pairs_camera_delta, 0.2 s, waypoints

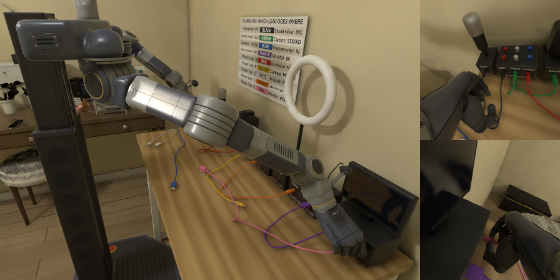R 357 286 666, 27 82 50, 36 39 -84, 1, tips 16 35 106, 19 56 108, 7 45 63, -10 43 56, -22 42 51. L -63 -123 1357, 19 97 18, -54 25 -80, 9, tips 17 -29 107, 18 -64 108, 6 -44 74, -10 -40 66, -21 -39 59. Base. Camera 567, 0 -91 -43

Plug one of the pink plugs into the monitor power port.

R: position x=+3 y=-1 z=+3 rotation rx=+0.0 ry=+0.4 rz=+0.3 grip=-1 thumb thumb_x=+2 thumb_y=+11 thumb_z=-5 index index_x=+2 index_y=-10 index_z=-6 middle middle_x=+0 middle_y=-1 middle_z=+0 ring ring_x=+0 ring_y=+0 ring_z=+0 little little_x=+0 little_y=+0 little_z=+0 | L: position x=+0 y=+0 z=+0 grip=-1 thumb thumb_x=+0 thumb_y=+0 thumb_z=+0 index index_x=+0 index_y=+0 index_z=+0 middle middle_x=+0 middle_y=+0 middle_z=+0 ring ring_x=+0 ring_y=+0 ring_z=+0 little little_x=+0 little_y=+0 little_z=+0 | base forward=+0 left=+0 turn_left=+0.0
